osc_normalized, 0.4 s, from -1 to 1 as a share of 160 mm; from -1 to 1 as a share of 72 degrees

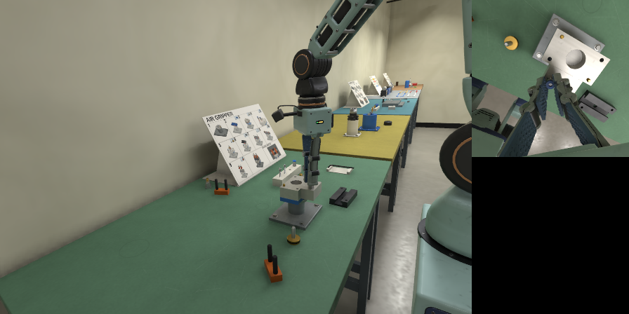R 342 -120 136, 0 0 -100, 69 -72 0, 12. Base. Camera 115 488 400, 58 -76 -30, -80 -59 -8

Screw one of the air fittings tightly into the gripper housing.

[0.007, 0.002, -0.001, -0.002, -0.001, -0.671, 1.00, 0.000, 0.000, 0.000]
